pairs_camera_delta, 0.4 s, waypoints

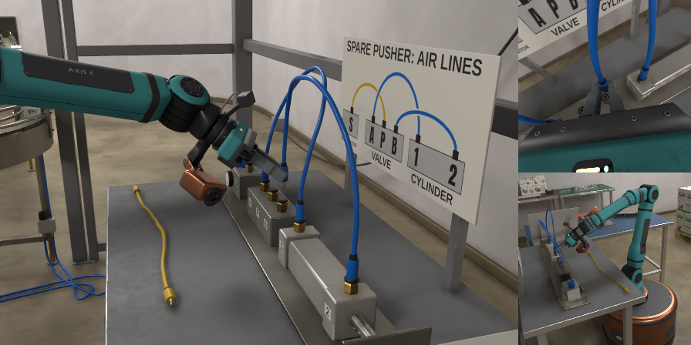R 39 0 958, 81 57 13, -7 32 -95, 15. Camera 452, 1 -95 -31

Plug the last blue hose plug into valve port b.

position x=-1 y=+13 z=+14 rotation rx=-0.4 ry=-0.2 rz=+0.7 grip=-15
